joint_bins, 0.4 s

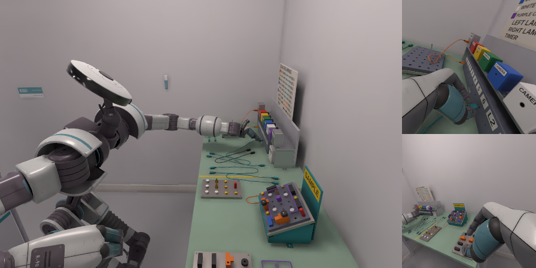R joints 118 118 -68 110 149 -73 -5, 397 -534 407, -6 70 -71, 97 21 13, 13, tips 22 34 153, 23 81 155, 8 54 93. L joints 58 68 -31 88 16 -62 141, 812 745 60, 79 6 -61, 11 -99 5, 0, tips 23 -43 153, 24 -72 155, 9 -56 79. Torso joints 391. Base. Camera 653 -847 786, -15 91 -40, 99 14 -4

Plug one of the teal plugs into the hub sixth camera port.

128 128 128 128 128 128 128 28 128 128 128 128 128 128 128 128 128 129 125 128 124 126 131 128 0 128 128 128 128 128 128 128 128 128 128 128 128 128
